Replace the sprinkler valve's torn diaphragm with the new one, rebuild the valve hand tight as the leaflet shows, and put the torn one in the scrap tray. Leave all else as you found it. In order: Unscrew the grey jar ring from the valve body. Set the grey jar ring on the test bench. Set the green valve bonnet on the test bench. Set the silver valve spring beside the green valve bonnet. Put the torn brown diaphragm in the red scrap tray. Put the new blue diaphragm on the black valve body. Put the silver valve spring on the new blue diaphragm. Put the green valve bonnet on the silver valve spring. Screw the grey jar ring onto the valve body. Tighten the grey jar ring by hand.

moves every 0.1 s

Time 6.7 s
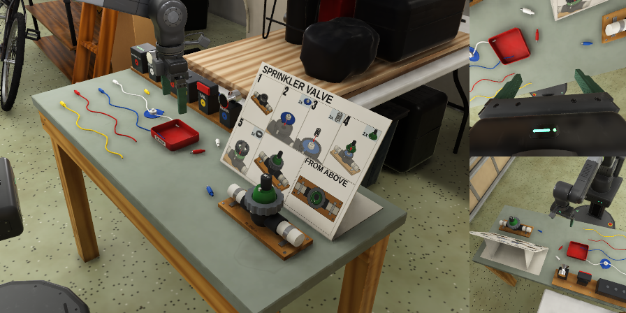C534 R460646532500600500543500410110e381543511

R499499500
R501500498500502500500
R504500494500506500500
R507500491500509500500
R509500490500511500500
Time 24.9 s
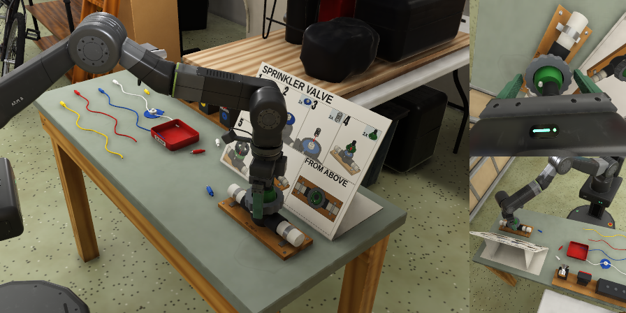C534 R516677469500600500530500595106e430588486

R499499501500520500500
R499499501500527500500
R499499501500531500500
R499499501500535499500
R499499500500537499500
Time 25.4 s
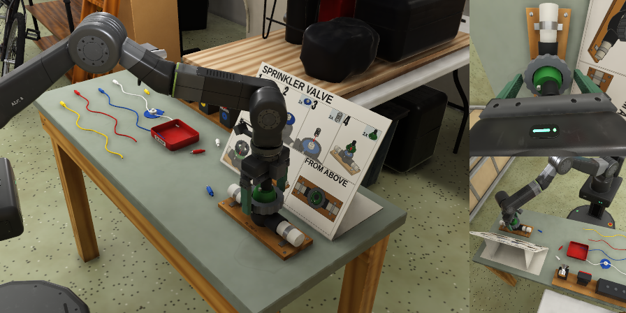C534 R516677469500600500576500565106e430588486

R499498500500540500500
R499499500500542500500
R499499501500545500500
R499499501500547500500
R499499500500548500500
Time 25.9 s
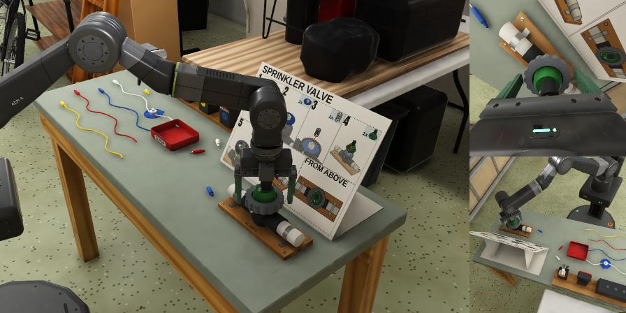C534 R516677469500600500599500489106e430588486

R498499500500549500500
R498498500500551500500
R499498501500553500500
R499499501500554500500
R499499500500554500500
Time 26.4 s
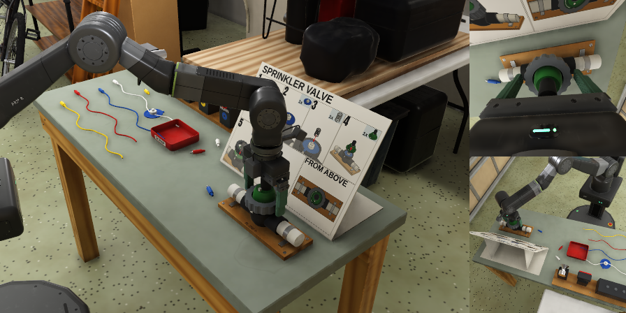C534 R516677469500600500548500412106e430588486

R499499500500554500500
R499499500500554500500
R499499501500554500500
R498499500501554500500
R498499500501554500500
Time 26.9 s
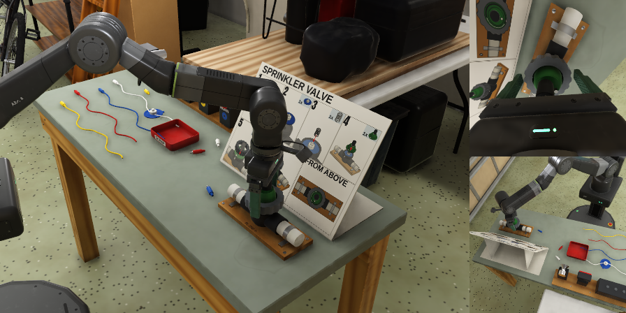C534 R516677469500600501452500412106e430588486

R498499500500553500500
R499499501500552500500
R499499501500551500500
R499498500500549500500
R499498501500547500500
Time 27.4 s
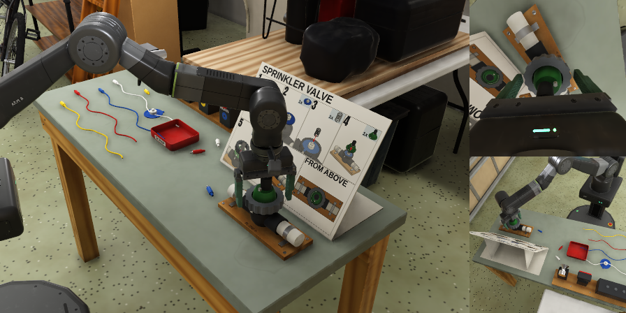C534 R516677469500600500401500487106e430588486

R499499501500546500500
R499499501500544500500
R498499500500541500500
R498498500500539500500
R499499500500536500500
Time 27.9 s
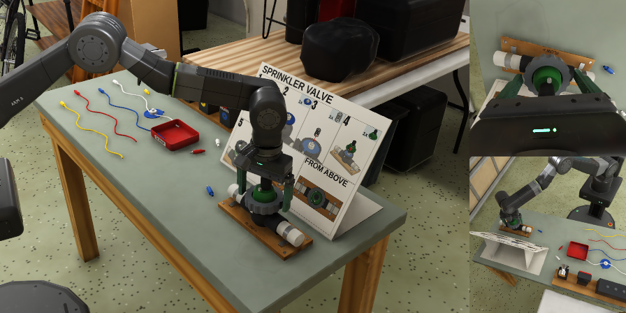C534 R516677469500600501420500560106e430588486

R499499500500533500500
R499500500500529500500
R499499500500525500500
R499499500500515500500
hold
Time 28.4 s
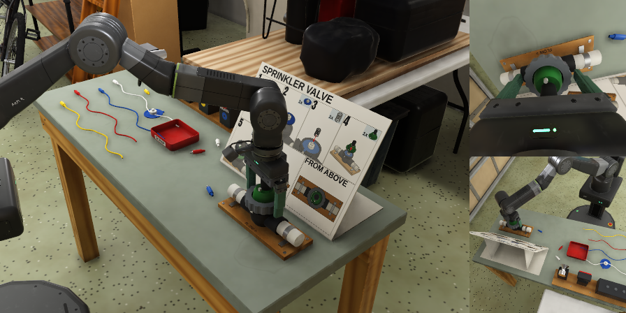C534 R516677469500600501451499587106e430588486

hold
R499499501499500500460
R499499501499500500460
R499499501500500500460
R498499500500500499460
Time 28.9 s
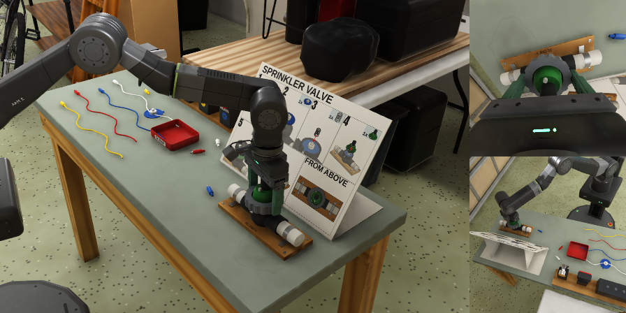C534 R516677469500600500452500588090e430588486

R498499500500500499490
R498499500500500500490
R498498500500500500490
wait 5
R499498500500491500500
R499498500500482500500
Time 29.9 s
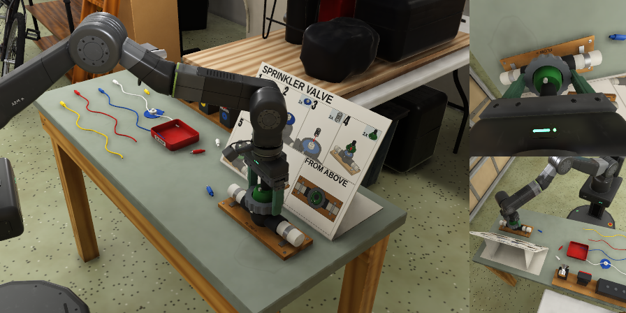C534 R516677469500600500448500585089e430588486

R499498500500476500500
R499498500500472500500
R498498500500468500500
R498497500500466500500
R498497500500464500500
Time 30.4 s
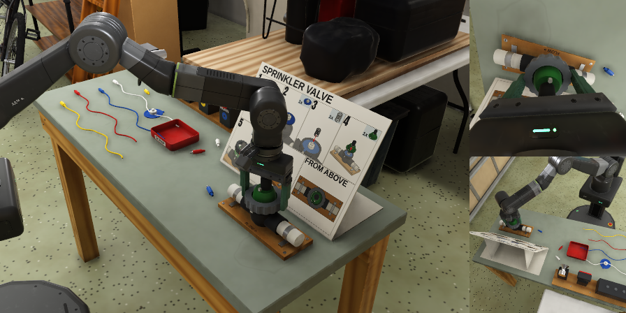C534 R516677469500600500415500552089e430588486

R498497500500463500500
R499497500500462500500
R499496500500462500500
R499496500500463500500
R499496500500464500500
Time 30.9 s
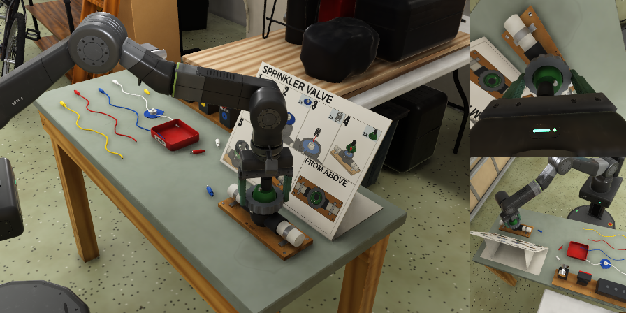C534 R516677469500600500402500479089e430588486

R498496500500467500500
R498496500500470500500
R498496500500474500500
R499496500500479500500
R499496500500487500500
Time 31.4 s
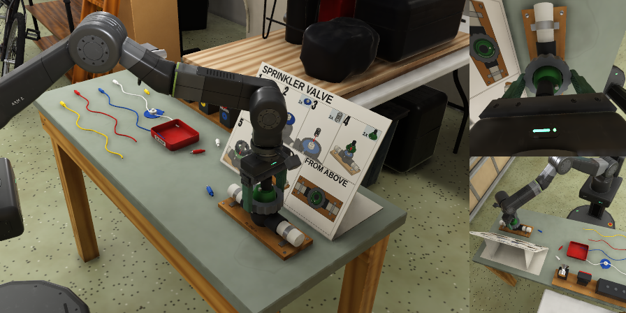C534 R516677469500600500425500433089e430587486

hold
hold
R499496500500492500500
R499496500500483500500
R499496500500476500500
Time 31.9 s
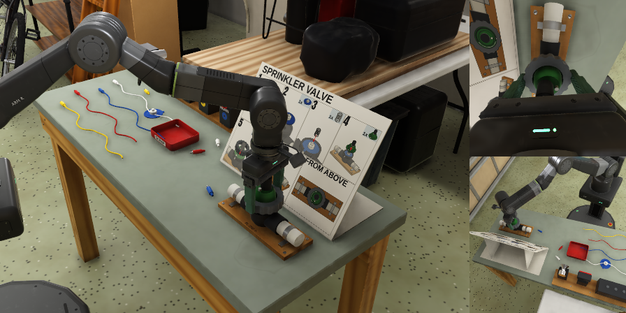C534 R516677469500600500434500425089e430588486

R499496500500472500500
R499496500500468500500
R499496500500466500500
R499496500500464500500
R499496500500462500500
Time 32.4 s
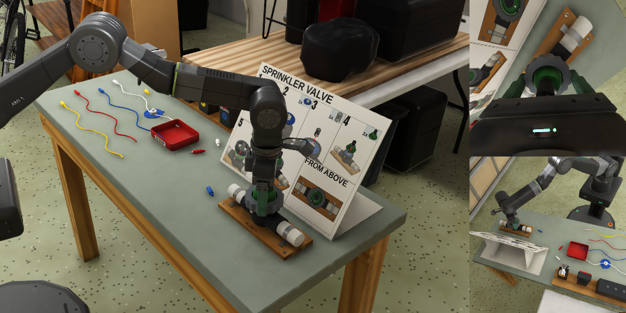C534 R516677469500600500491500400089e430587486

R499496500500461500500
R499496500500462500500
R499496500500463500500
R499496500500464500500
R499496500500467500500
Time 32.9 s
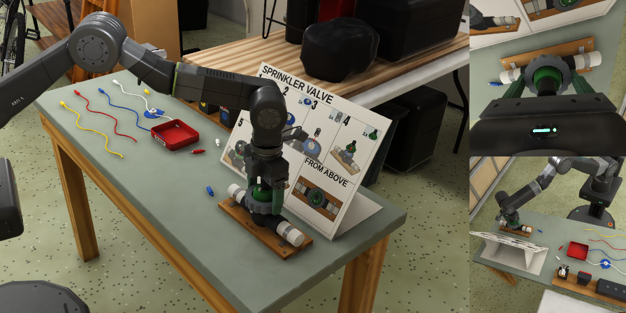C534 R516677469500600500556500417089e430587486

R499496500500470500500
R499496501500474500500
R499496501500478500500
R498496501500487500500
hold
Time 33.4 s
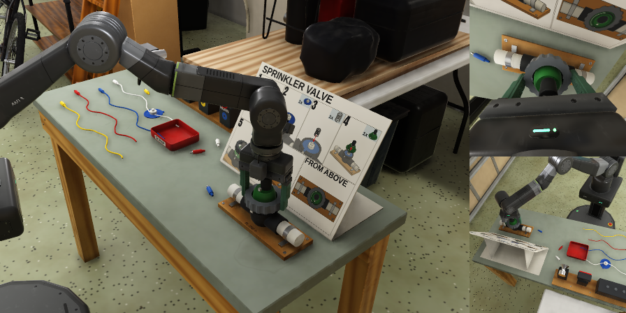C534 R516677469500600500585500447089e430587486

hold
R498496500500491500500
R498496500500482500500
R498496500500476500500
R498496501500472500500
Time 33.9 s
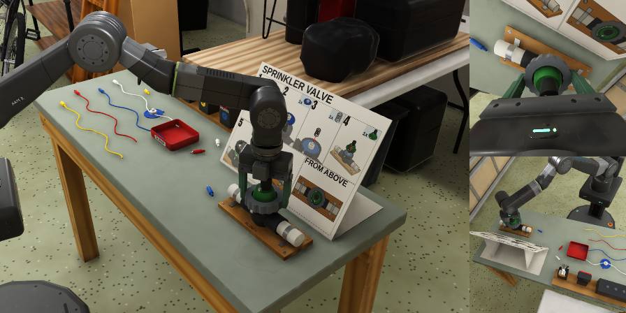C534 R516677469500600500593500464089e430587486

R499496501500469500500
R499496501500466500500
R498496500500464500500
R498496500500462500500
R498496500500462500500
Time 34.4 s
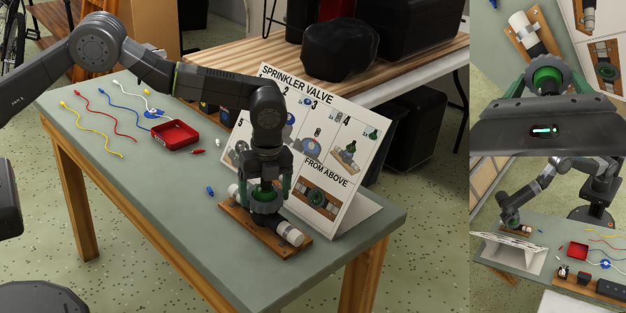C534 R516676469500600500595500531089e430587486

R498496501500462500500
R498496501500463500500
R498496500500465500500
R498496500500467500500
R498495500500470500500
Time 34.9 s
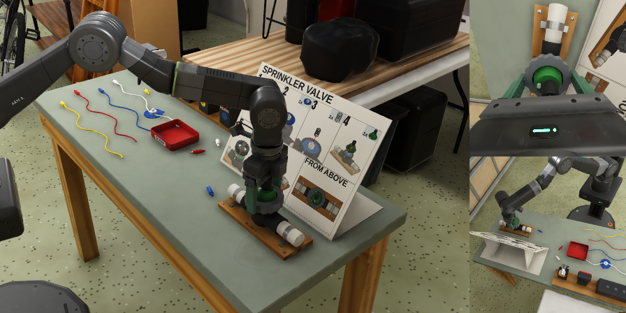C534 R516676469500600500560500580089e430587486

R498496500500474500500
R498496501500479500500
R498496501500487500500
hold
hold
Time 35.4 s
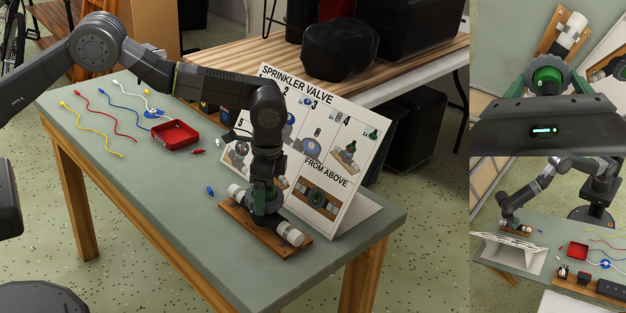C534 R516676469500600500527500596089e430587486

R498497500
R498498500500501500516
hold
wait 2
R499500501
hold
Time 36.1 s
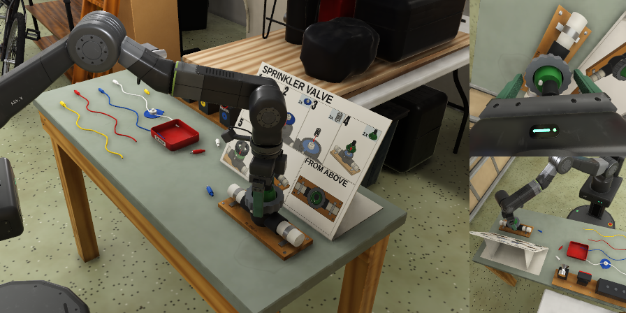C534 R516676469500600500528500596105e430587486

R499500501500501500500
R498499500500510500500
R498499500500521500500
R499499501500528500500
R499499501500531500500
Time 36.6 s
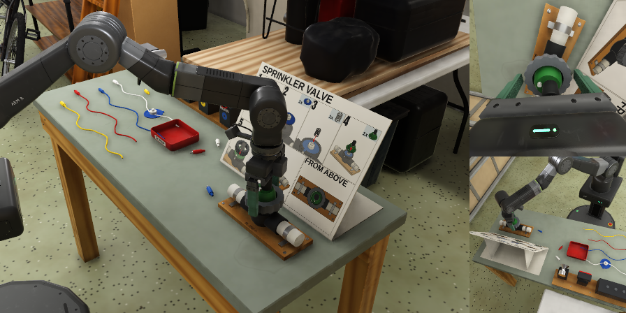C534 R516676469500600500552500586105e430588486

R499499500500534500500
R499498500500537500500
R499498500500540500500
R498499501500542500500
R498499501500545500500
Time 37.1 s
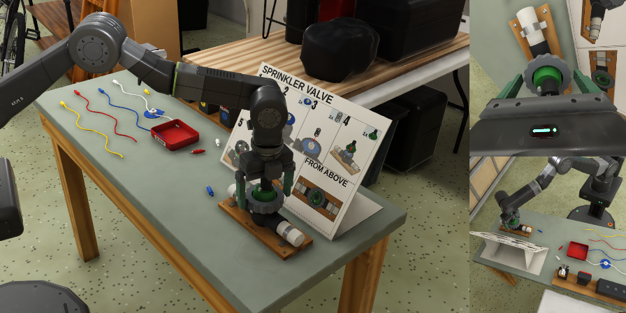C534 R516676469500600500595500532105e430588486

R498499501500547500500
R499499500500548500500
R499499500500549500500
R499499500500551500500
R499498500500553500500
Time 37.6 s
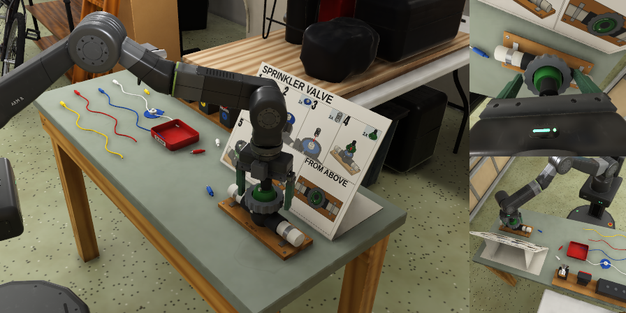C534 R516676469500600500589500454105e430587486

R499498500500554500500
R499499500500554500500
R499499501500554500500
R499499501500554500500
R499499501500554500500
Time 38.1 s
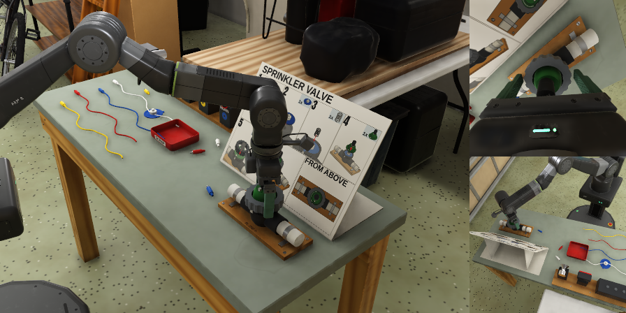C534 R516676469500600500500500400105e430587486

R498499500500554500500
R498499500500554500500
R499498500500553500500
R499499500500552500500
R499499500500551500500
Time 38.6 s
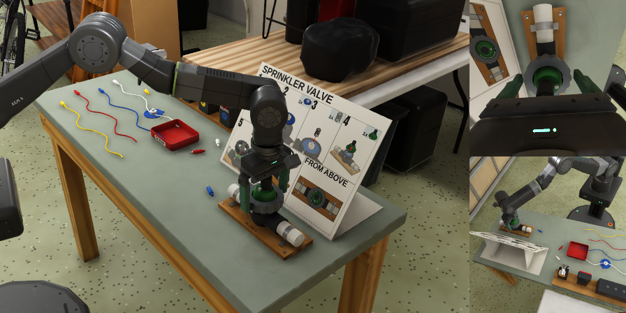C534 R516676469500600500417500445105e430588486

R499499500500549500500
R499499501500547500500
R499499501500546500500
R499499501500544499500
R499498500500541499500
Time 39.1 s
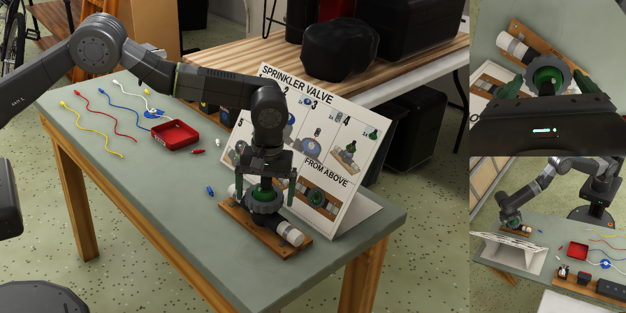C534 R516676469500600500404500528105e430588486

R498498500500539500500
R499499500500536500500
R499500501500533500500
R499499501500529500500
R498499501500525500500
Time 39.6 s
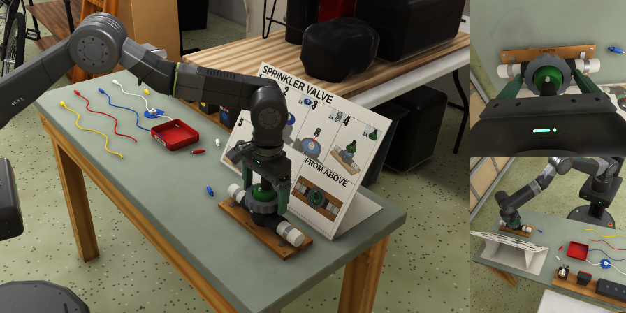C534 R516676469500600500440500580105e430588486

R499499500500515500500
hold
hold
R498498501500500499460
R498498501500500499460
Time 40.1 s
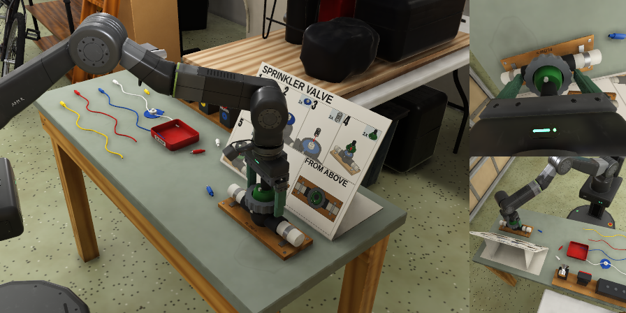C534 R516676469500600500452500587105e430588486

R499499501500500500460
R499500500
R499499500
R499498500500500500490
R499498500500500500490
R499498500500500500490
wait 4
